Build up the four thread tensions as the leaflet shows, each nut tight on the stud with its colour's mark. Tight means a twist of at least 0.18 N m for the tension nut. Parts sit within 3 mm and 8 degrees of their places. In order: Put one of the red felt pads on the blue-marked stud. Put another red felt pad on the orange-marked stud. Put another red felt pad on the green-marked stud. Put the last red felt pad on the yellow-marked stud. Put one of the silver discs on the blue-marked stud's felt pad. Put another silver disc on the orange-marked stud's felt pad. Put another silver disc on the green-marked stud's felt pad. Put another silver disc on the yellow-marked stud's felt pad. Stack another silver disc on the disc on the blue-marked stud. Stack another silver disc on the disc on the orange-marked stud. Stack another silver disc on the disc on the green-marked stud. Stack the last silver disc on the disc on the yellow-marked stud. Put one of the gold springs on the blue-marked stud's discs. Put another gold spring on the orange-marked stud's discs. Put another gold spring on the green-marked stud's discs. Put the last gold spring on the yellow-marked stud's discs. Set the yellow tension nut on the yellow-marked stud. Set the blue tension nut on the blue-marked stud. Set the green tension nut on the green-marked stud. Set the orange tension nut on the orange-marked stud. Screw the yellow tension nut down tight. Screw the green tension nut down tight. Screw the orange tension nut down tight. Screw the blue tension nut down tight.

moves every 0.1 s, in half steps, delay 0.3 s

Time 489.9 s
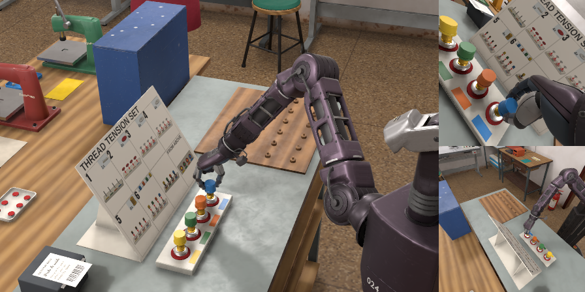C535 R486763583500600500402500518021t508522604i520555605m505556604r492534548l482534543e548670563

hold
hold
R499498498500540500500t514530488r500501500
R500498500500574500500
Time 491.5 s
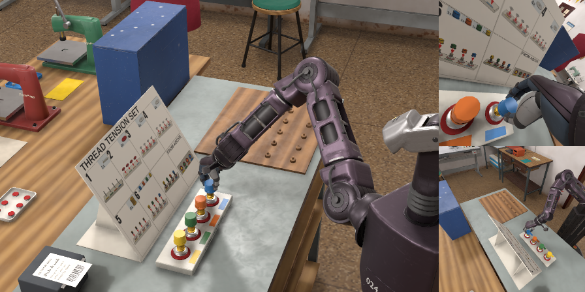C535 R486763583500600500448500585020t507522603i520555605m505556604r492536547l482535543e550675567

Rt511515496i498493498m499493498
Rt500501500i500500501m500499500
Rt500498500i500502500m500502500
Rt501496500i500504500m500504500
Rt503489500i500511500m500511500r500500501l500500501
Rt506488500i500511500m500511500r500500503l500499503
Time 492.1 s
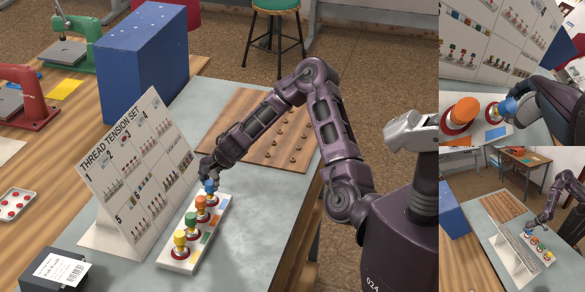C535 R486763583499600500448500585023t506521604i520556606m505557605r492536547l482535543e550675567

Rt505492501i500507500m500506500r500499504
Rt503498501r500498506l501499504
Rl500500503
Rr500499503l500500501
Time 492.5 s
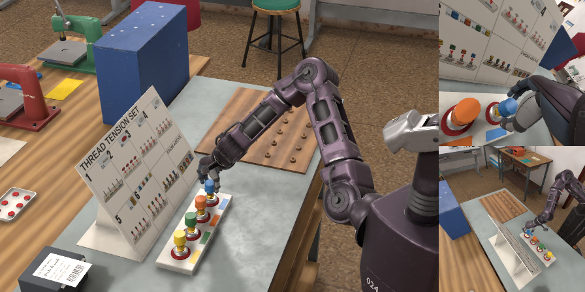C535 R485763583500600500448500586044t510510604i520567605m505568605r492536549l481534545e550675567

R501488497l500500501
R501468497r500500501l501499502
R501448497t501501500
R501434497
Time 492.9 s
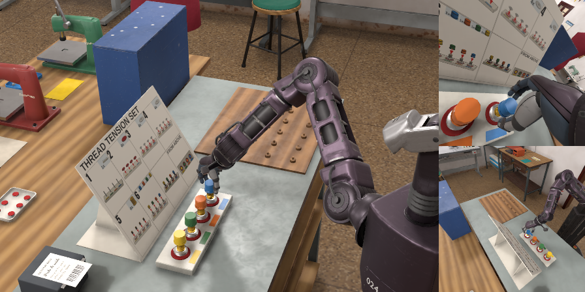C535 R486763583500600500448500586045t512510605i520568605m505568605r492534554l482534548e550675567

R499436498
R499446498
R499466498
R501486497
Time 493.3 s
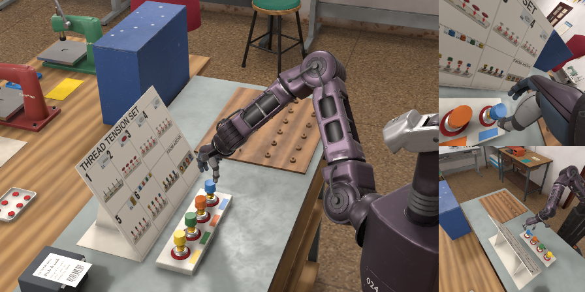C535 R486752583500600500449500586045t513510605i520568605m505568605r492534555l482533550e553670564

hold
hold
hold
hold
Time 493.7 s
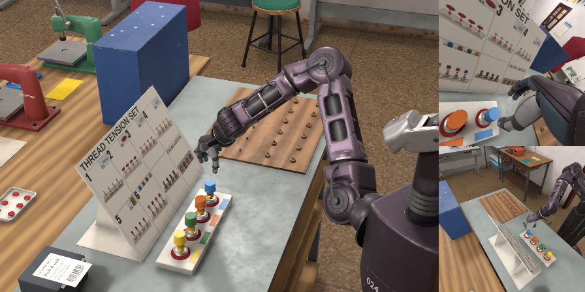C535 R486746583500600500448500586045t513511605i520568605m505568605r492534555l482533550e556666561

hold
hold
hold
hold
